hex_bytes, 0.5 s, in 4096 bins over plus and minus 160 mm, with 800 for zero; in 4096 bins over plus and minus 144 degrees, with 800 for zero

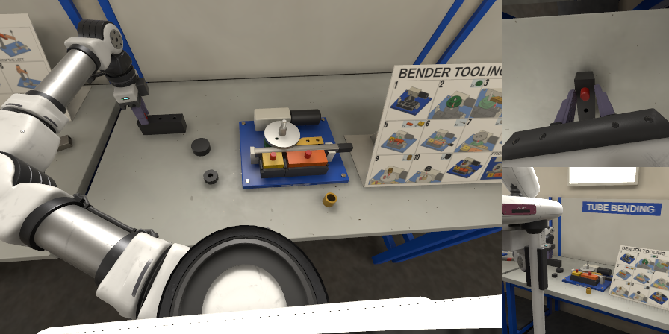R -328 449 491, -1 100 0, -24 0 97, 34. Base. Head -4 56. Camera 514, 0 83 56, 100 0 0

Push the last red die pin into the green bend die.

8008007FC800800800FFF800800800800800
